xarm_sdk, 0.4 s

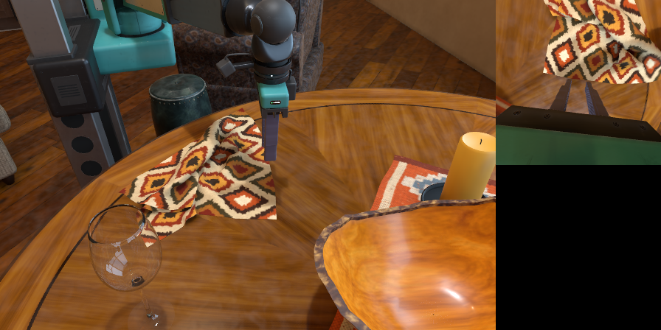R 318 -673 97, -3 6 -100, 12 99 5, 36. Camera 171 -1328 580, 12 78 -62, 98 -19 -5
arm.set_servo_cartesian([318.2, -672.7, 97.1, 177.0, -2.3, 173.2])
arm.set_gripper_position(237)

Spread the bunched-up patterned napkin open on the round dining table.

arm.set_servo_cartesian([319.4, -765.1, 71.8, 180.1, 0.2, 164.9])
